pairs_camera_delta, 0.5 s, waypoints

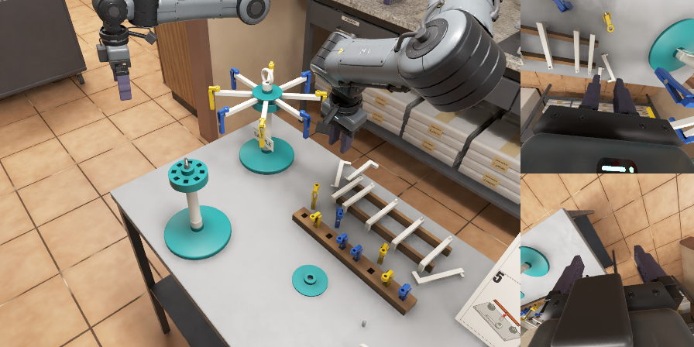R -369 -235 1094, -8 75 65, -39 -63 67, 94. L 193 -75 994, 7 59 81, -65 -58 48, 27. Base. Camera 1594, 0 -73 -68

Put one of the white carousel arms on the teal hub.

R: position x=+0 y=+0 z=+0 | L: position x=+36 y=+31 z=+114 rotation rx=+0.6 ry=-16.1 rz=-24.8 | base forward=+0 left=+0 turn_left=+0.0
